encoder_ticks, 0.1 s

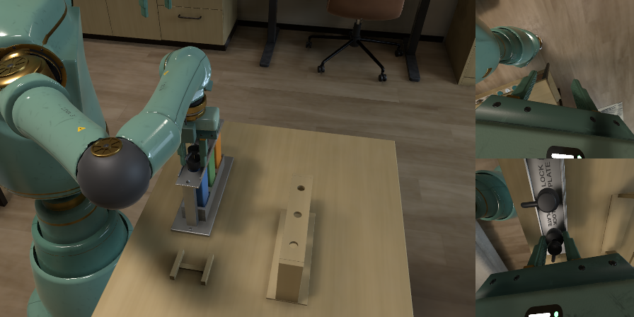R joints 109 68 -100 137 -120 107 -36, 341 -263 165, 0 -1 -100, 94 -33 0, 31. L joints -20 134 47 129 158 -99 33, 331 236 293, -7 11 -99, 86 51 0, 68. Torso joints 330. Base. Camera 265 -966 776, 18 73 -66, 97 -24 0
3284,2816,915,3605,678,3261,1643,31,1821,3574,2587,3511,3843,924,2418,68,330,0,0,2048

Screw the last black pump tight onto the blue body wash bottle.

3282,2818,916,3606,677,3260,1653,26,1821,3575,2587,3511,3843,924,2418,68,330,0,0,2048
